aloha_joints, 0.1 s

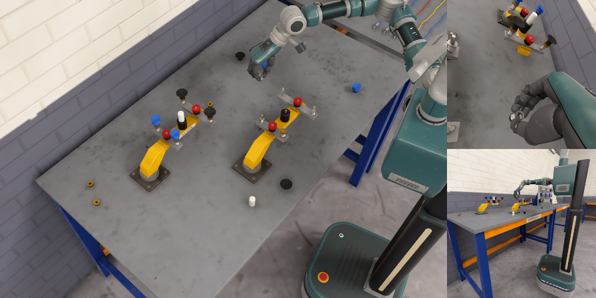R joints 104 52 -105 96 103 -49 -10, 588 -138 1022, 1 0 -100, 65 76 0, 7, tips 15 36 124, 24 58 125, 7 58 126, -10 42 56, -22 41 51. Torso joints 691. Base. Camera 151 895 2155, 29 -50 -82, -88 -48 -2
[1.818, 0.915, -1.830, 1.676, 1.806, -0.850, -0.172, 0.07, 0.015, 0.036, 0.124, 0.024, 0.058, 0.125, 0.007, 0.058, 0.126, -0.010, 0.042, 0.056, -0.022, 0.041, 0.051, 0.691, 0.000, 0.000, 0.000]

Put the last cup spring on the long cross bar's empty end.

[1.904, 1.003, -1.840, 1.843, 1.789, -0.895, -0.084, 0.00, 0.016, 0.047, 0.121, 0.023, 0.053, 0.124, 0.006, 0.053, 0.123, -0.010, 0.043, 0.056, -0.021, 0.041, 0.051, 0.692, 0.000, 0.000, 0.000]
